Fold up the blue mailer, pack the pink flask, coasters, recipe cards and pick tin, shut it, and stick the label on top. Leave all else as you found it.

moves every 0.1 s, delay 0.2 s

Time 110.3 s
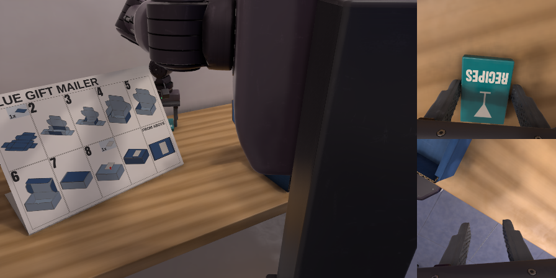C528 R631597458500600500539500592040e674502404 L467625516500600500401500487060e467527445

hold
L500499498500500500496
hold
L500496498500500500496
L501485498e501490501
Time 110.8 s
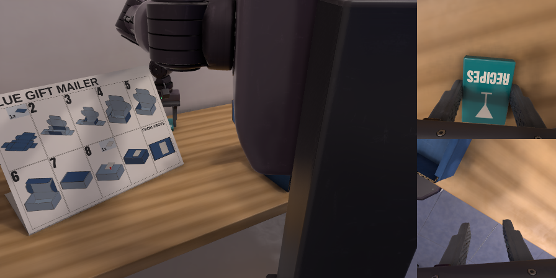C528 R631597458500600500539500592040e674502404 L467625516500600500401500486058e467527445

L501472498e498482500
L500466497
L499469497
L500482498
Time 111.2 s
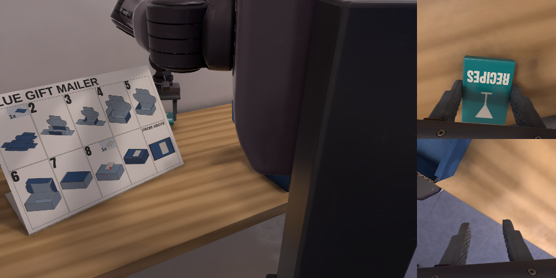C528 R631597458500600500539500592040e674502404 L467615516500600500401500486057e464520444

hold
hold
hold
L510490489500504500500
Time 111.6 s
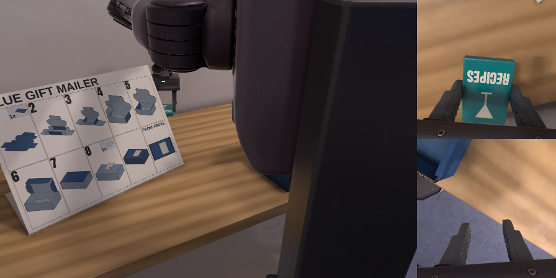C528 R631597458500600500539500592040e674502404 L467611516500600500401500486057e464518444

L521479480500509501500
L532469471499516502500
L539464464498521503500e491473490
L537463463498523502500e493473490
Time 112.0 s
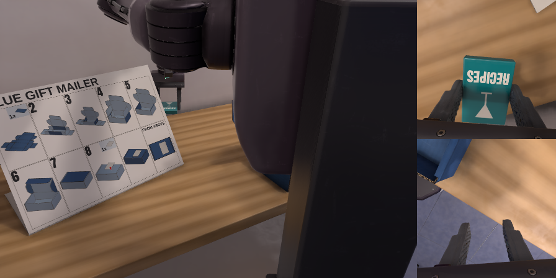C528 R630597458500600500539500592040e674502404 L475603509498600499400498500057e458511440

L532465463498525500500e495471489
L526469463498527498500e494474487
L522472462497527496500e492479486
L521472459497525495500e491478483
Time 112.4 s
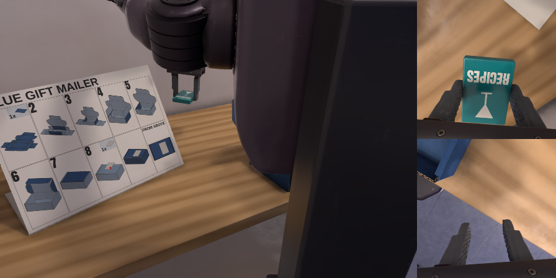C528 R631597458500600500539500592040e674502404 L490588493497600499407497537057e453498433

L524471454498523495500e490480481
L528470448499517495500e490483480
L531469445499512495500e491481479
L534470445500510496500e496482483
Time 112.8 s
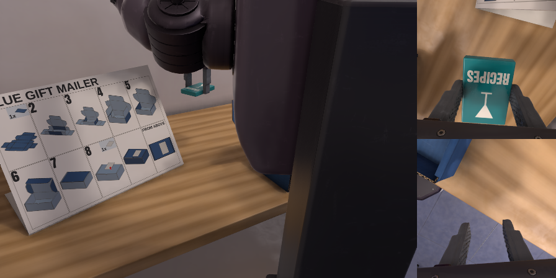C528 R631597458500600500539500592040e674502404 L501576474503600497425504566057e447490424

L536473447501511498500e504478486
L536479453501516500500e513476493
L535485459502522502500e521477501
L536496465503526504500e529480510
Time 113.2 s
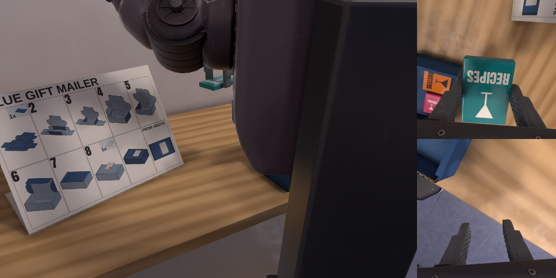C528 R631597458500600500539500592040e674502405 L517565452505600499439504579057e448480417

L537507471504527505500e538483518
L542519481502521502500e543495530
L547530490501513499500
L548540499500504497500
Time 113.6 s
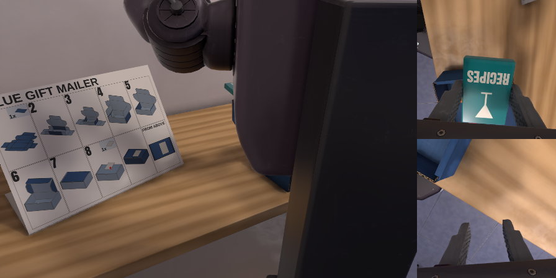C528 R631597458500600500539500592040e674502405 L534567440499600503471496596057e463474425

L547545505499496497500
L541546509498488498500
L534543510498483500500e545528523
L525535509499482501500e536524516
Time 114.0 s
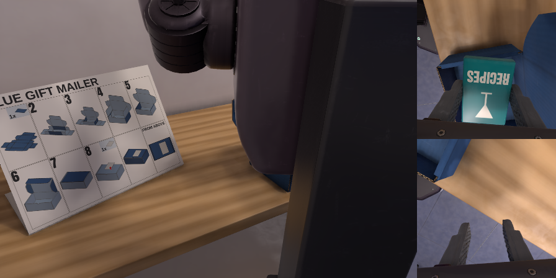C528 R631597458500600500539500592040e674502405 L554586442501600502468499595057e486483440

L517525507499484501500e525520511
L508514505499490500500
hold
hold
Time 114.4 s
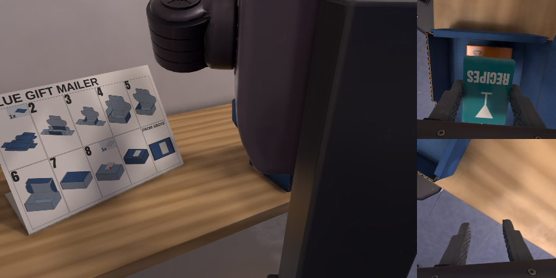C528 R631597458500600500539500592040e674502405 L562598445499600499448500586057e497491445

hold
L499499499
hold
hold
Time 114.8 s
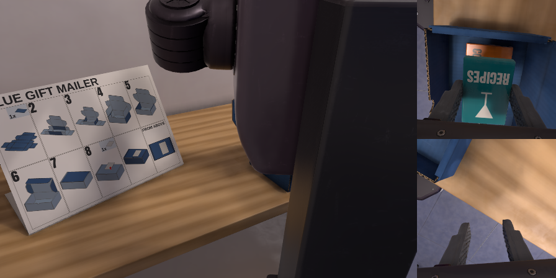C528 R631597458500600500539500592040e674502405 L562598445500600499448500585057e497491445

L498499500
hold
hold
hold
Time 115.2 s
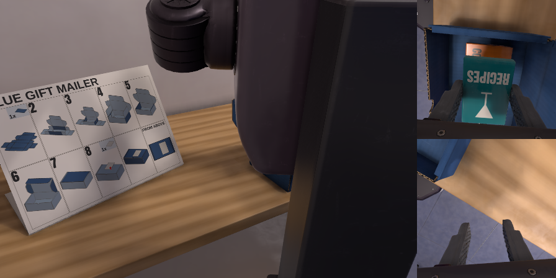C528 R631597458500600500539500592040e674502405 L562598445500600499448500585057e497491445

L499509499
L499521499
L498530499
L498535499
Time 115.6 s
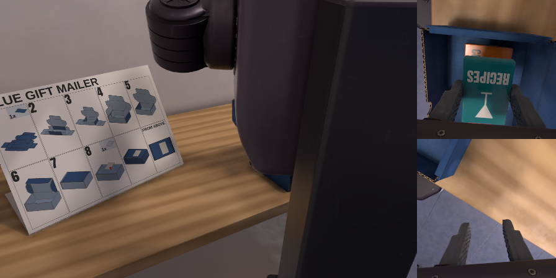C528 R631597458500600500539500592040e674502405 L562602445500600499448500585057e498494447

L498534499501500500500e512519505
L498529498
L498521498
L498516498500500500514
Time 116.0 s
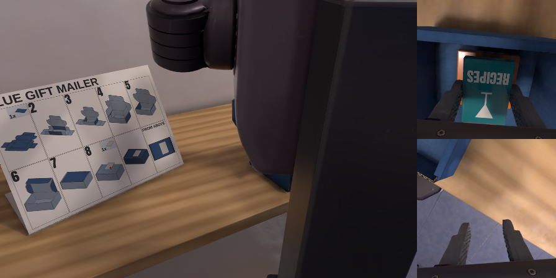C528 R631597458500600500539500592040e674502405 L561617445499600500448500585057e502502449

L498508499500500500510
hold
L499500499
hold
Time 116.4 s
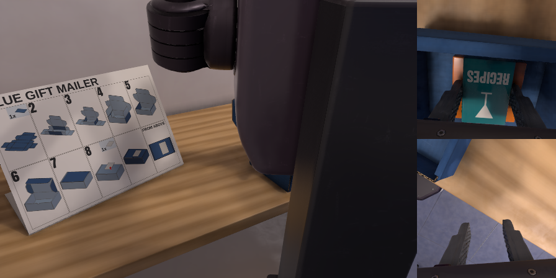C528 R631597458500600500539500592040e674502405 L561622445499600500448500585069e503506450

hold
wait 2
L499483499
L499466499
L497452498e486468492
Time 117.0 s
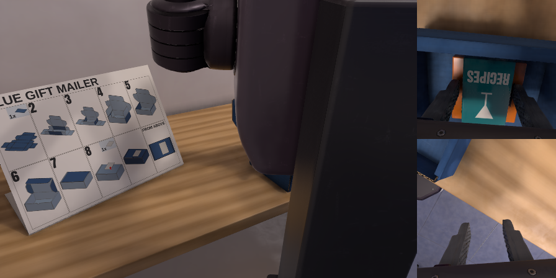C528 R631597458500600500539500592040e674502405 L561622445499600500448500585067e503506450

L492444495501501499500e480463488
L482445492502502499500e468465486
L472450489502503498505e459469483
L464449486502505498500e450470477
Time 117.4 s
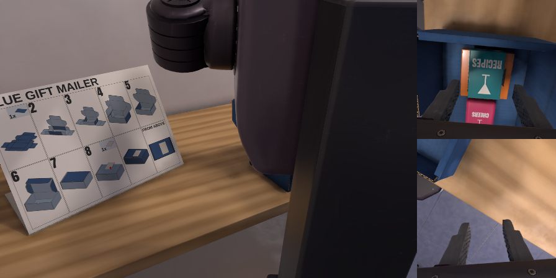C528 R631597458500600500539500592040e674502405 L559599444500600501449499586067e492489445

L460447484502506498500e445473469
L459450487501506499500
L459457492498508501500
L461468500495511502500
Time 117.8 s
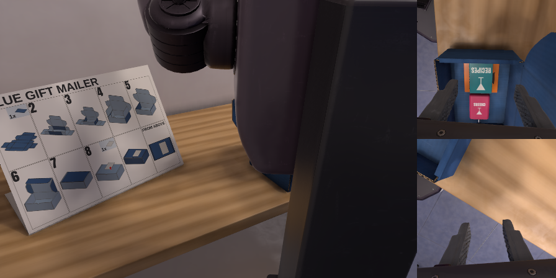C528 R631597458500600500539500592040e674502405 L544577438504600505455497589072e469478431

L462481509494514503500
L458495523494521504500e480503486
L454506534494528503500e486505492
L454514540495531502500e491507498
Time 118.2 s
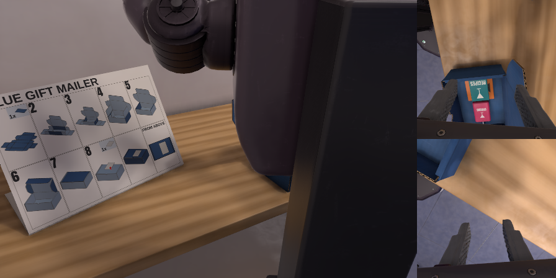C528 R631597458500600500539500592040e674502405 L527565440501600498473502596072e454478421

L456519543497533501500e497507503
L459520544498535500500e502505507
L462520546499536499504e507504511
L464522550500539499500
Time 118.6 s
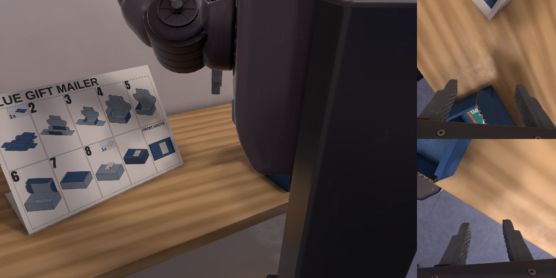C528 R631597458500600500539500592040e674502404 L508571458497600491521509597072e451481421

L465525553500543498500e513513522
L463526552500544498500e514516523
L462526548500544498500e512520522
L462524541501542498500e505527520
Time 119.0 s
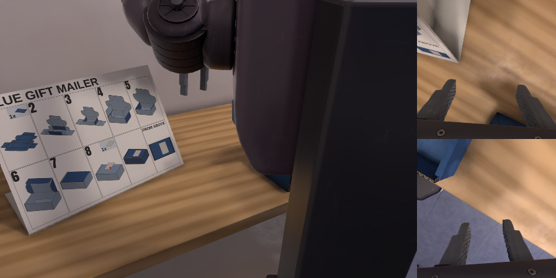C528 R631597458500600500539500592040e674502404 L492581480496600492573509567077e456485428

L463523534501539498500e500532517
L462522524501535499500e495531511
L459522515502531499500e490526504
L452522506503527499500e481525495
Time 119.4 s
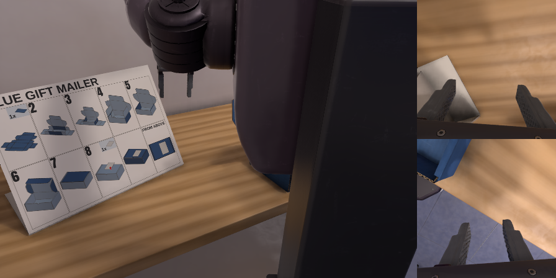C528 R631597458500600500539500592040e674502404 L476592497495600494599506513076e455497435

L445522499503524498500e473527486
L440522491504521497500e469525479
L438521486504519497500e470525476
L443519483504516497500e474522475
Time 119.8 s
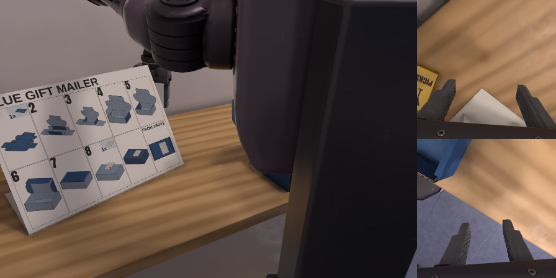C528 R631597458500600500539500592040e674502404 L454601499497600500596503473076e444507428

L449517482504513497500e480518478
L460512486503511497500e488513486
L470508490502508498500e494510493
L484504495501505500500e500507500
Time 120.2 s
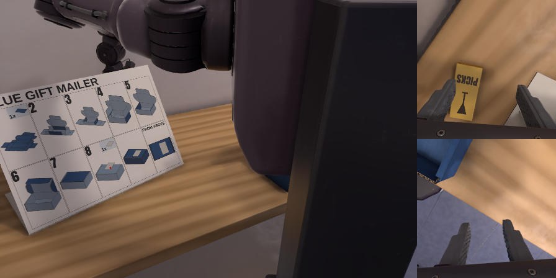C528 R630597458500600500539500592040e674502404 L430610491502600505588501452076e434515418

hold
hold
hold
hold
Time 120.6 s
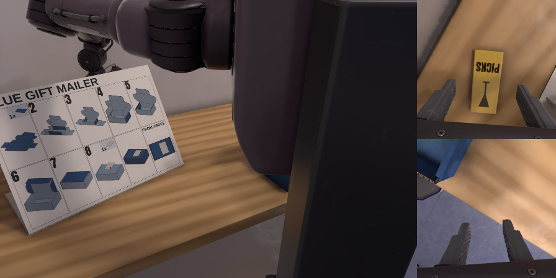C528 R630597458500600500539500592040e674502404 L424612490503600506585500447076e433517417

hold
L501499498
L502498498
hold
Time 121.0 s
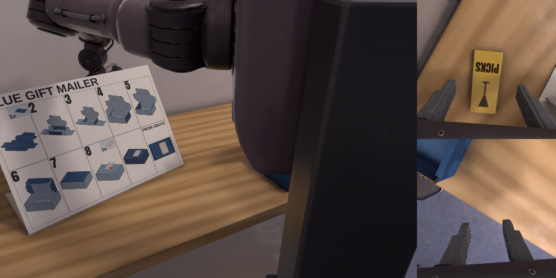C528 R630597458500600500539500592040e674502404 L424612490503600506585501447076e433517417

hold
hold
L499506497
L497514495500500499495
L497520494
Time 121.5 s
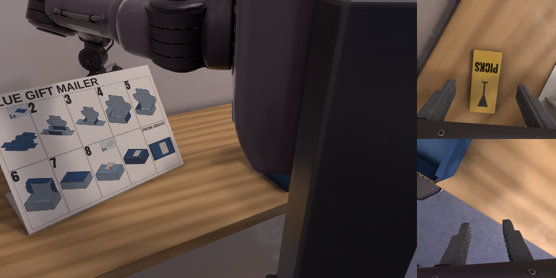C528 R630597458500600500539500592040e674502404 L424612490503600506585501447076e433517416

L498523495
L499522497
L501518498501500501496
L501509499
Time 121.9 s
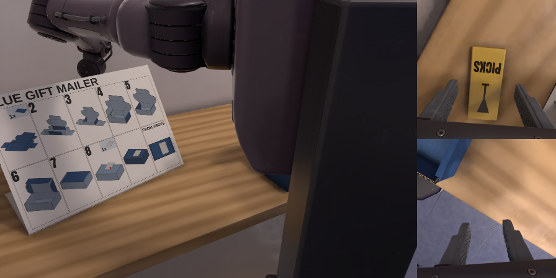C528 R630597458500600500539500592040e674502404 L422621488504600506585500447071e434521418

L501501499500500500496
hold
L500499498500500500496
hold
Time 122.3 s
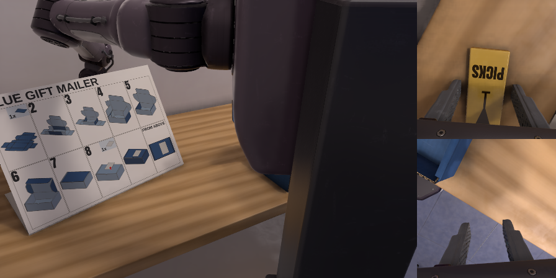C528 R630597458500600500539500592040e674502404 L423625488504600506585500447063e434522418

L501499499500500500496
L501499499
L501499499500500500496
hold
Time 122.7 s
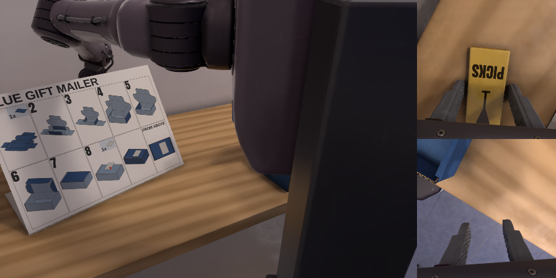C528 R630597458500600500539500592040e674502404 L423625488504600506585500447055e434522418

L501499498501500500496
hold
L500498499500500500496
hold
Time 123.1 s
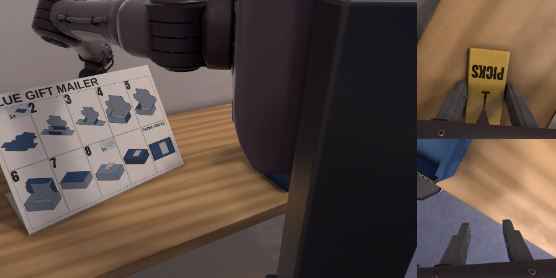C528 R630597458500600500539500592040e674502404 L423625488504600507585500447048e434522418

L501499499500500500496
hold
L501496498500500501496
L500485498
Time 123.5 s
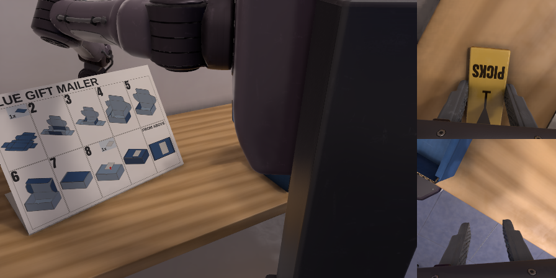C528 R630597458500600500539500592040e674502404 L423625488504600507585500447045e434522418

L499473498
L500467498
L500469497500500500505
L501481498
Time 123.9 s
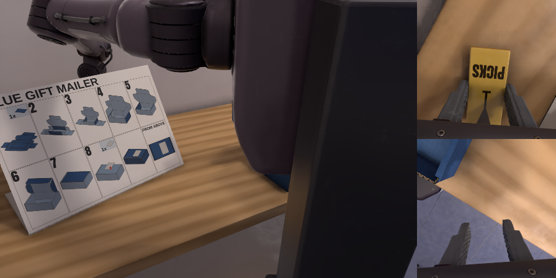C528 R630597458500600500539500592040e674502404 L422618488503600507585501447045e432519415

hold
hold
hold
L512492503499500500500
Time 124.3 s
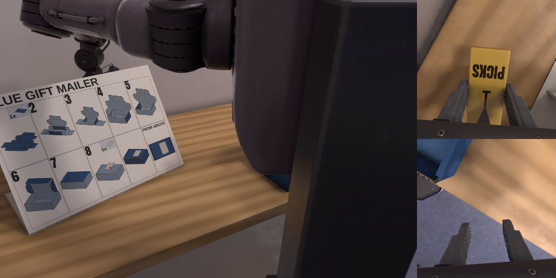C528 R630597458500600500539500592040e674502404 L422611487503600507585501447044e432517414

L526484509497501500500
L546473519494503501500
L562466525492504501500
L565466524493504500500e541480542
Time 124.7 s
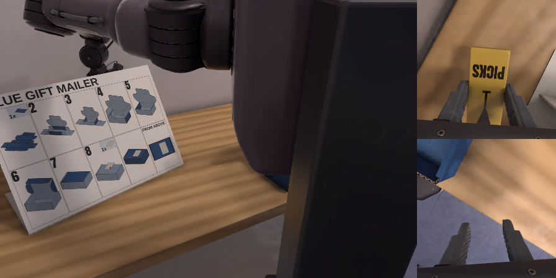C528 R630597458500600500539500592040e674502404 L429607490504600503584499446044e436515421

L558470517495505499500e538477532
L548473508497505498500e527480518
L541477499500505497500e514485508
L537480490502506496500e499489496
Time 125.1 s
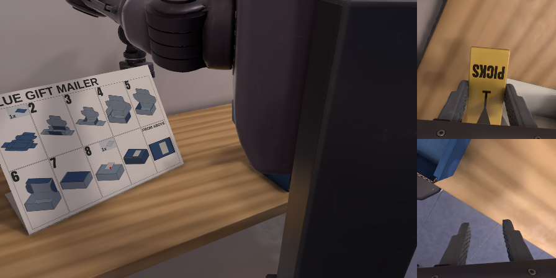C528 R631597459500600499539501592040e674502404 L456593501504600494580493440044e450505433

L536481483504507495500e490487487
L540479474505508496500e485486481
L545476464505508497500e484488479
L548474459505508499500e487489481
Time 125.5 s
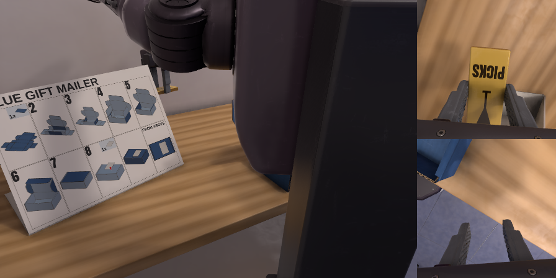C528 R630597458500600500539500592040e674502404 L473585496509600497573492433044e445499427

L548474456504507500500e495485486
L544477455503506501500e500483490
L540480455501506502500e506479493
L536481454499505503500e510475495
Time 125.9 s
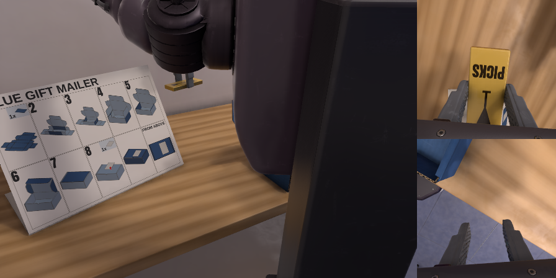C528 R631597458500600500539500592040e674502404 L494574478509600504565497424044e441493419

L535482451498503503500e514473496
L537484448498503503500e516476499
L539486446497503502500e518481504
L539492453498503500500e519486509
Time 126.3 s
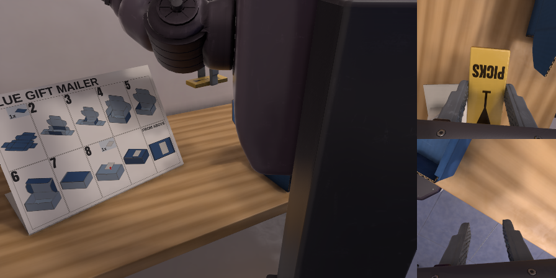C528 R631597458500600500539500592040e674502404 L510566458505600503560500420044e446482416

L540500462499504498500e521490513
L540510474500504496500e523498520
L541518485501503495500e526506528
L544527496501503496500e536509534
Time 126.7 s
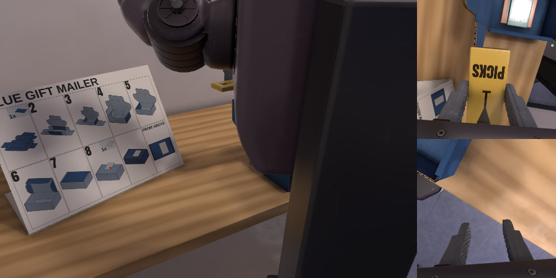C528 R631597458500600500539500592040e674502405 L527564439504600502555499417044e455478421

L546535504501502497500e547511536
L546541509501501499500
L544543513501500500500
L539543516501500501500
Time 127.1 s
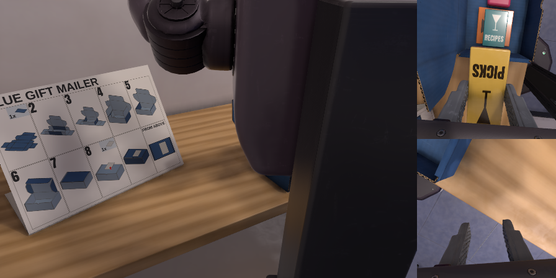C528 R631597458500600500539500592040e674502405 L546577439508600503552498415044e474482437

L533543516501500501500
L521544511
L510545505e524526511
L502542502
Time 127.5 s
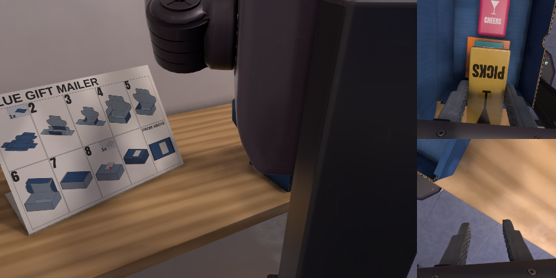C528 R631597458500600500539500592040e674502404 L562597445506600503552500415044e494493446

L500537501501500500500
L500528500501500500500
L500519500501500500515
L499510499500500499510
